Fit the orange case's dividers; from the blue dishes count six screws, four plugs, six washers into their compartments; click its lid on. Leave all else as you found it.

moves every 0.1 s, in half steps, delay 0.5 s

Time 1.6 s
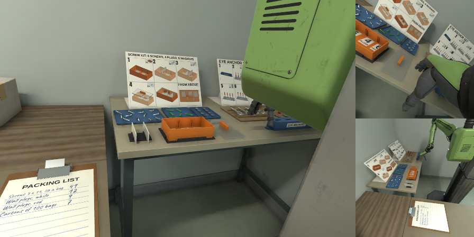C523 R589564428500600500469500595096t515488623i521606624m504606625r487607622e636453407

hold
R498488506504500501500
R494468515512502503500
R491446524519502506500
R486430533523500507500
R484420541525500507500
R483414543527500508500
R483414543525498507500
R486416542525498507500
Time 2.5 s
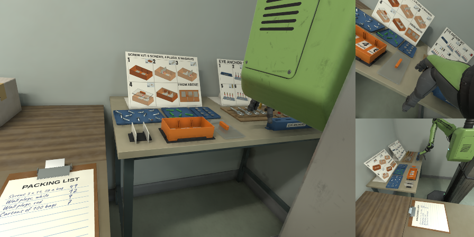C523 R588558431498600507470493595096t515488623i521606624m504606625r487607622e638451404

R488416540523498507500
R487416538523498507500
R488426534518496503500
R490444526514496502500
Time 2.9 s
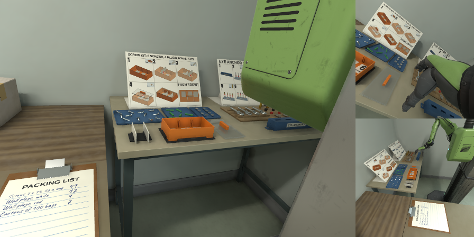C523 R584540441493596525470474592096t515488623i521606624m504606625r487607622e643445397

R495466517508498502500
R498484506
hold
hold
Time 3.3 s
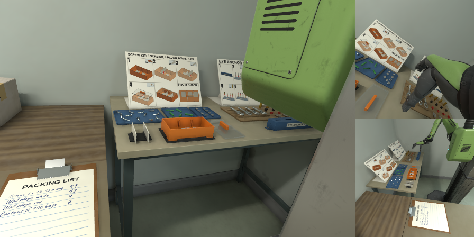C523 R582525448489592539470460587096t515488623i521606624m504606625r487607622e644440392

R500500500
B500500501
B500500504
B500500509
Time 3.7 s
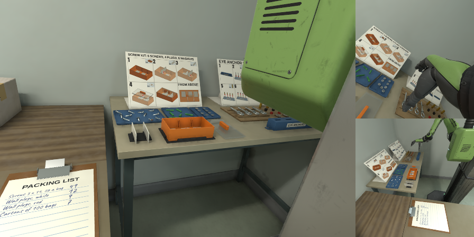C523 R581519451487590543469455584096t515488623i521606624m504606625r487607622e644436389

B500500515
B500500520
B500500524
B500500528
B500500532
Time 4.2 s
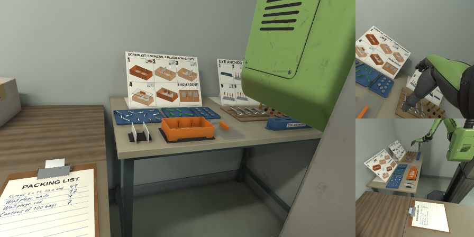C523 R580519452487589543469455584096t515488623i521606624m504606625r487607622e644437389

B500500537
R498498499 B500500541
B500500546
B500500550
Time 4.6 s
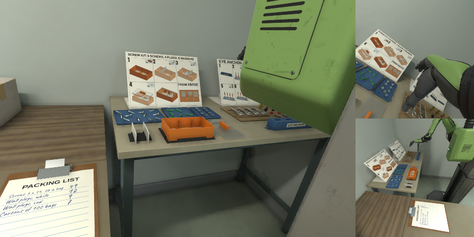C523 R573519453485590542465455582096t515488623i521606624m504606625r487607622e639437394

B500500553
B500500557
B500500560
B500500564
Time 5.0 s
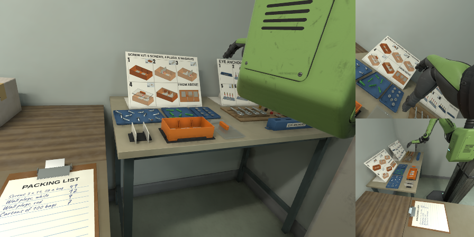C523 R558519454481589540456455578096t515488623i521606624m504606625r487607622e630436402

B500500567
R498500499 B500500570
B500500573
B500500576
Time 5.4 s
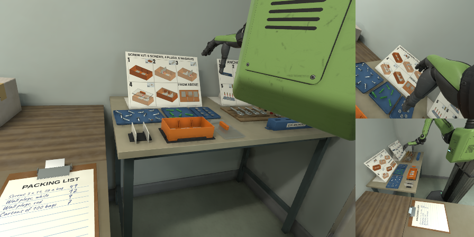C523 R536519453475589537445455570096t515488623i521606624m504606625r487607622e615436413

B500500579
B500500581
B500500583
B500500584
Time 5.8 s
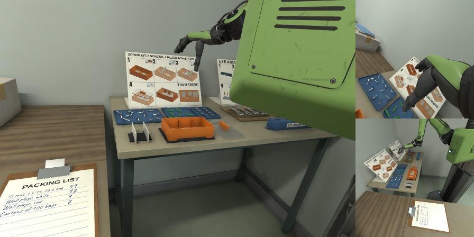C523 R508519446468590531432456558096t515488623i521606624m504606625r487607622e594436422

R499498498 B500500585
B500500587
B500500589
B500500590
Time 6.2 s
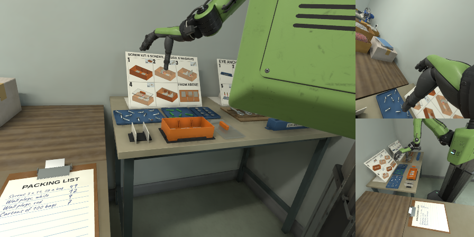C523 R479519432462590523420456541096t515488623i521606624m504606625r487607622e567436428

B500500590
B500500590
B500500590
B500500590
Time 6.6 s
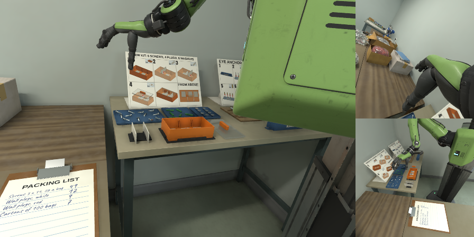C523 R451519409457590513413456520096t515488623i521606624m504606625r487607622e537436427

B500500590
B500500589
B500500588
B500500587
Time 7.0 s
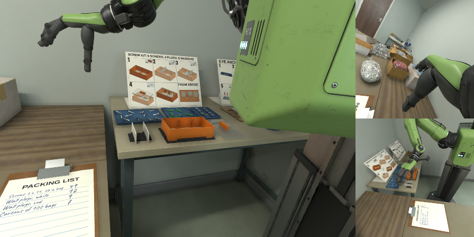C523 R429519378456590501410456497096t515488623i521606624m504606625r487607622e507436419

B500500586
B500500584
B500500582
B500500579
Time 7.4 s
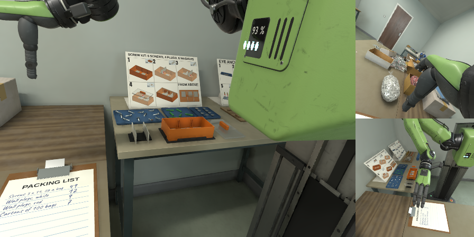C523 R416519343457590490414456473096t515488623i521606624m504606625r487607622e481436403

B500500578
R500500500 B500500575
B500500572
B500500569
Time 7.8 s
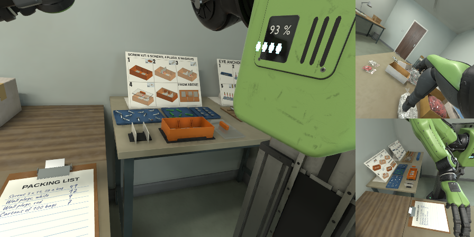C523 R412519303461590478425456451096t515488623i521606624m504606625r487607622e456436375

B500500566
B500500563
B500500559
B500500555
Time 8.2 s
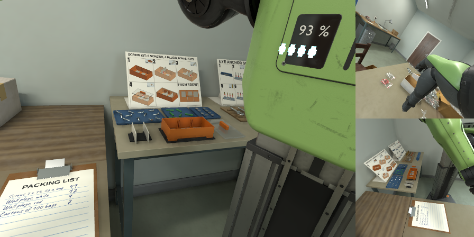C523 R416519275467590471436456437096t515488623i521606624m504606625r487607622e447436358

B500500551
B500500547
B500500544
B500500540
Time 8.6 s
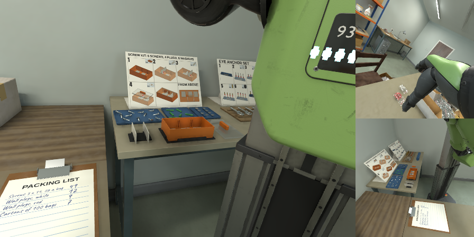C523 R426519248473590465450456426096t515488623i521606624m504606625r487607622e440436336

R499500503 B500500535
B500500530
B500500526
B500500521
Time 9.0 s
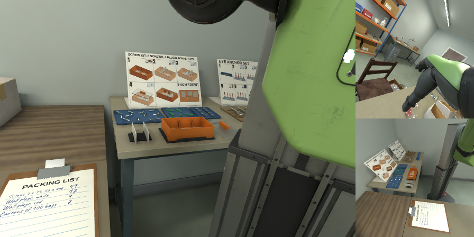C523 R439519228479590461463456418096t515488623i521606624m504606625r487607622e437436314

B500500517
B500500512
B500500507
hold
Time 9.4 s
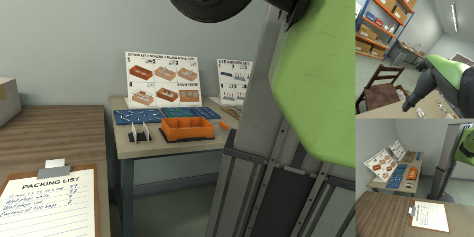C523 R447519217483589459472455415096t515488623i521606624m504606625r487607622e437437304

B497500495
B492500486
B486500476
R500498506 B481501466
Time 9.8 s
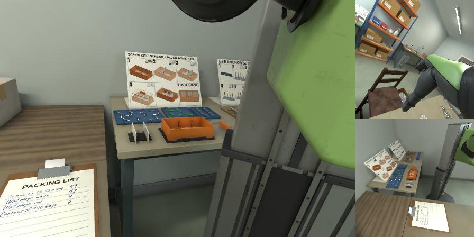C523 R451519212485589458476455414096t515488623i521606624m504606625r487607622e437437300

B475501457
B471501450
B466502444
R501498502 B463502436
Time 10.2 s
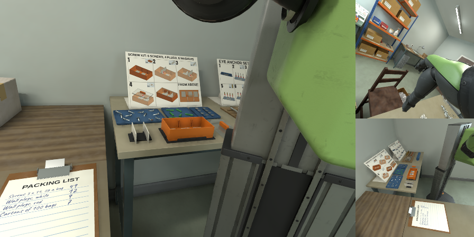C523 R451519214485590458475456414096t515488623i521606624m504606625r487607622e437437302

B459503430
R500498504 B456503425
B454503422
B452504420
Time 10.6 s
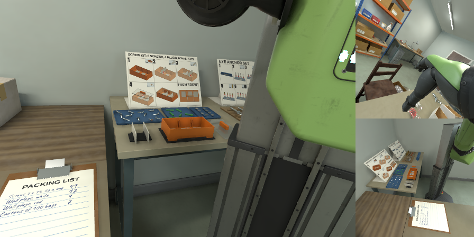C523 R442519240479590461463456418096t515488623i521606624m504606625r487607622e442437334

R503498500500502500500 B451504417
B450504416
B451504418
B451504418
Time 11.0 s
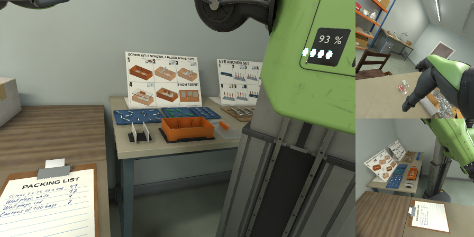C523 R437519276472589465449455427096t515488623i521606624m504606625r487607622e452437365

B453504421
B455504424
B458503430
R500500496 B461503436
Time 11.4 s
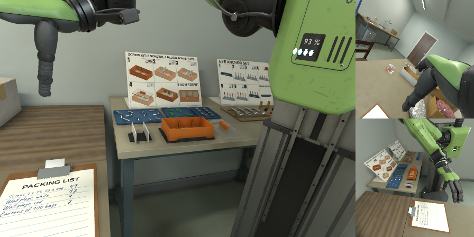C523 R442519331463589474430455444096t515488623i521606624m504606625r487607622e485438416

B465502442
B469502448
B474502457
B479502464
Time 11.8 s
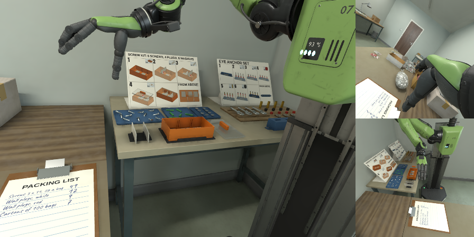C523 R456519370459589482420455460096t515488623i521606624m504606625r487607622e510438441

B485501474
B490501484
R495500495 B495501492
hold
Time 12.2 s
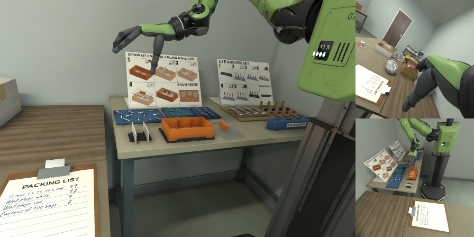C523 R474519400456589489414455474096t515488623i521606624m504606625r487607622e540437460

R498500498500498500500
hold
hold
hold
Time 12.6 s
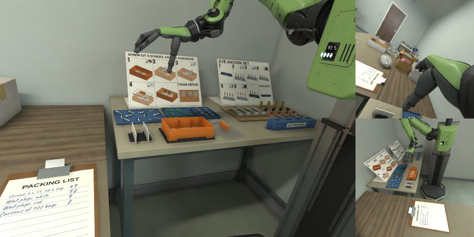C523 R485519413456589493413455482096t515488623i521606624m504606625r487607622e555437467

hold
hold
B500500500 E495499
E476496
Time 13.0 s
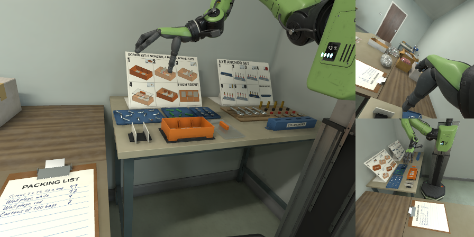C523 R485519412456589493413455481096t515488623i521606624m504606625r487607622e555437467

E445491
E410486
E382482
E366479
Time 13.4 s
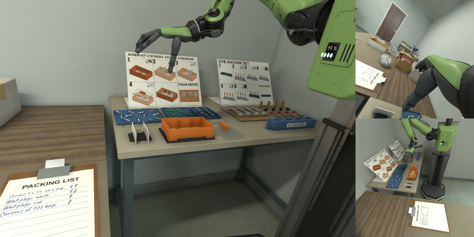C523 R485519413456589493413455481096t515488623i521606624m504606625r487607622e556437467

E365479
E380481
E409486
E446492
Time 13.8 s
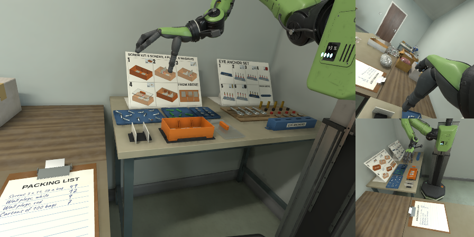C523 R485519413456589493413455481096t515488623i521606624m504606625r487607622e556437467

hold
hold
hold
hold
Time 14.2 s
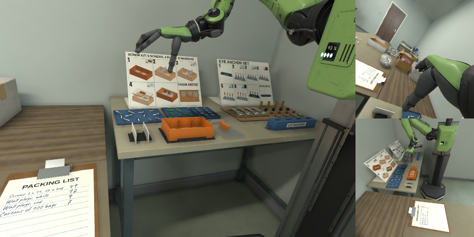C523 R485519413456589493413455481096t515488623i521606624m504606625r487607622e556437467

hold
hold
hold
Rr500498500
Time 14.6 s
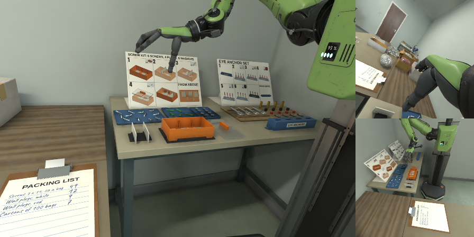C523 R485519413456589493413455481096t515488623i521606624m504606625r487607622e556437467

Ri501500500m501500500r500475500
Ri502500500m502500500r501445484
Rr502440459
Ri502500500r503460446
Rr502487463
Rr501498483
Rr500500495
R500504500497498500500t500505501i500492501m500495500
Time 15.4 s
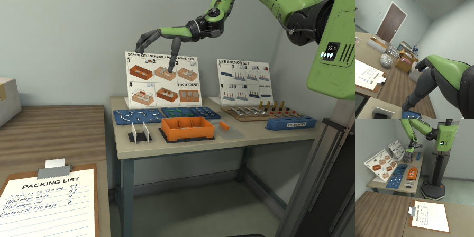C523 R485519413456589493413455481096t515488623i522605624m505606625r488580621e556437467

R500516506486496494500t500512501i500485501m500488500r500500498
R501530513475492491500i500486501m500488500
R506538520472492497500t500513500i500489500m500488500
R511542520473494504500t500513500i500489500m500488500
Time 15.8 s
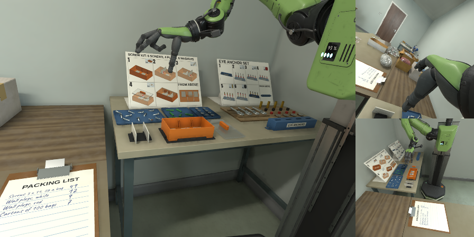C523 R485519413456589493413455481096t515488623i524605624m506606625r490541569e556437467

R511542514479500513500t500514500i500489500m500488500
R508542509483506517500t500513500i500489500m500488500
R504544507490512518500t500512500i500488500m500488500
R501546507496516518500t500510500i500488500m500488500
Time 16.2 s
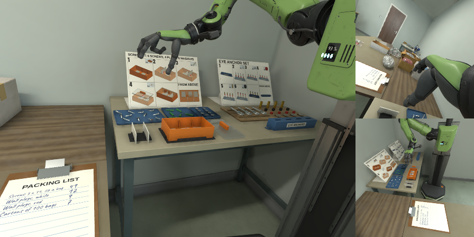C523 R485522413459590483412457482081t515498624i524592626m506596625r490540566e560447476

R499548501503518514500t500509500i500487500m501488500e564702440
R494554497510522510500t500509500i500494500m501489500
R490558493518524502500t500508500i500495500m500495500
R487558490528520495500t500503500m500496500
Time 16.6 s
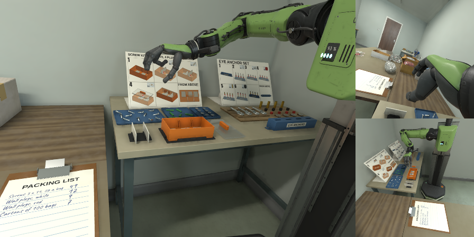C523 R487531416453583469415448490052t515513624i524579626m506582625r490540566e575486489

R486558489534516486500t500503500
R486558489541510476500t500503499i500497499m500496499
R487558487545502469500t500501500i500500499m500499500
R489558489547494462500t500501500
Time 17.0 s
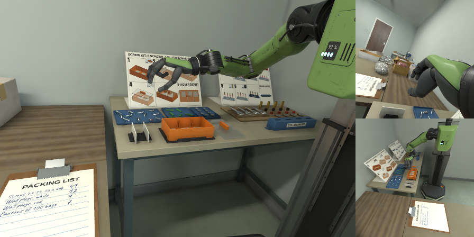C523 R485542418440577480421439501024t515526624i524565626m507566625r490540566e590536471

R490554490546488458500
R493552493543482455500
R493550496537480455500i500500501
R493544499526484461500
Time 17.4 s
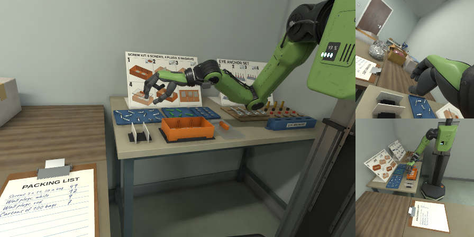C523 R483555417450586506414450494017t515530624i524562625m506562625r490540566e586556445

R496532499517490469500
R499516499509494483500
R500504500
hold
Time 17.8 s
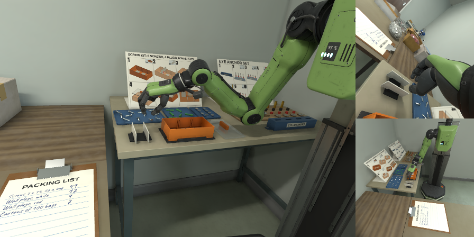C523 R482565416472592529405479476017t515530624i524563625m506563625r490540566e578560432

hold
hold
R490520501
R482540501499500501500
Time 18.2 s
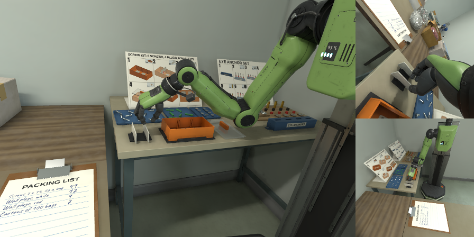C523 R482572416490591540406504466017t515530624i524563626m506563625r490540566e570560424

R486546500499500499500
R494536500
R500520500
R501506499500500500500
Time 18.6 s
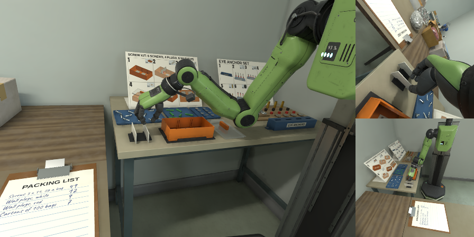C523 R481572416490591540406504466017t515530624i524563626m506563625r490540566e570560424

hold
Rt500504500i500494500m500495500
hold
Rt500505500i500493500m500494500
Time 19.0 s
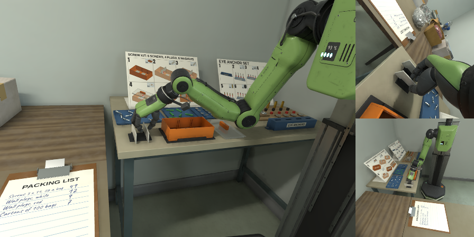C523 R479581416491592539406505466017t515530624i524563626m506563625r490540566e571561424

Rt500504500i500493499m500494500
Rt500504500i500493499m500494500
Rt500504500m500494500
Rt500504500i500498500
Rt500504498i499498499m500498498
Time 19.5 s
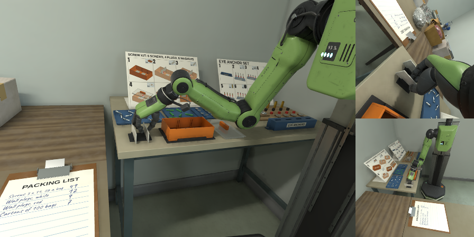C523 R479581416491592539406505466010t515534624i524558626m506559626r490540566e571561424

Rt501509496i498496498m499497497r500500497
Rt501513495i498494497m499495496
Rt501512496r500500497
Rr500500497
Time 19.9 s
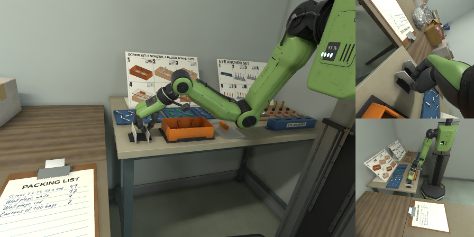C523 R479581416491592539406505466001t515536625i524552626m507553626r490540566e571561424

R500490500r500500497e500492500
R500474500m500495498r500500497e500476500
R500458500e499462501
R500448500r500501497e497456500
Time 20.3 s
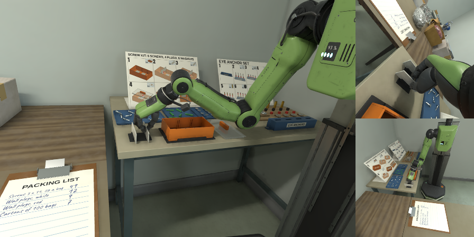C523 R479581416491592539406505466000t515538624i524552625m506552625r490540564e571561424

R500446500e497456500
R500452500e497456500
R500458500r500501498e500458500
R500462500e501458499
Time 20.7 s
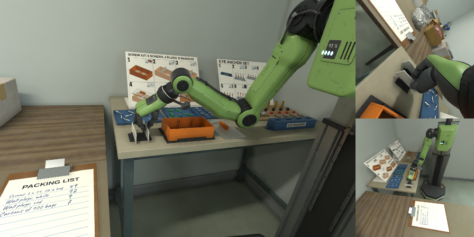C523 R479578416491592539406505466000t515538624i524552625m506552625r490540560e571559424

R500466500e504458499
R500480500r499501499e506468500
hold
hold
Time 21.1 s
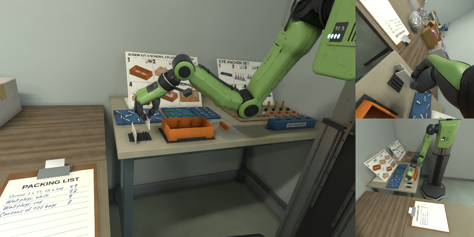C523 R479568416491592539406505466000t515538624i524552625m507552625r490541558e571549424

hold
hold
R506498500
R523500506499502504500
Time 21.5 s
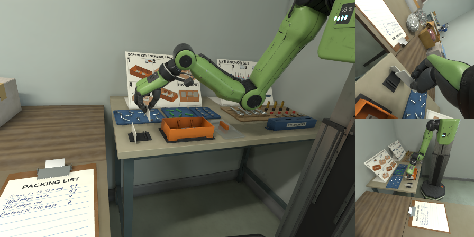C523 R479561416491592539406505466000t515538624i524552625m507552625r490542556e571541424

R545504517500504508500
R569508527497504514500
R585510532496504518500
R593510535496500518500
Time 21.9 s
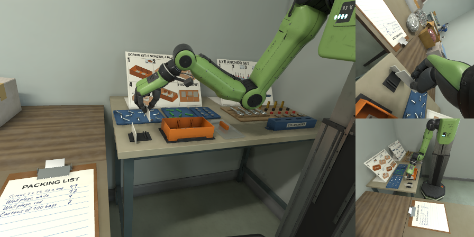C523 R479561416491592539406505466000t515538624i524552625m507552625r489543556e571541424

R592510533496496516500
R586510527497492508500
R576510523499490501500
R556508515501492499500
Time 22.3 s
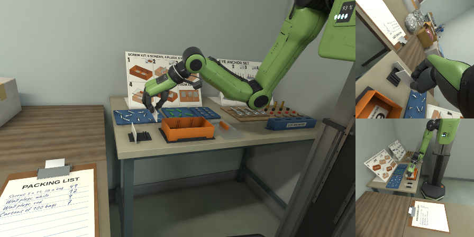C523 R487562419486591538405499468000t515538624i524552625m507552625r489543556e582542430

R537506509500494497500
R517504503
hold
hold
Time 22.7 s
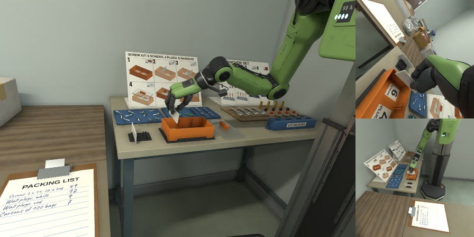C523 R506564426475590535407488466000t515538624i524552625m507552625r489543556e605534450

hold
hold
R499506501503502497500
R497512503503504494500
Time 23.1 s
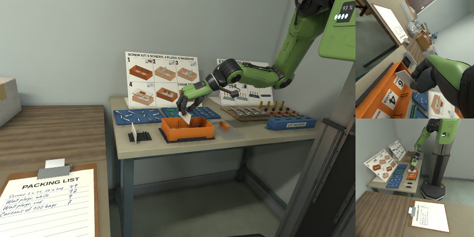C523 R515565428474591534408488462000t515538624i524552625m507552625r489543556e612526459

R496514504504506493500
R496514504503506492500
R497512500
R499512499
R500506497
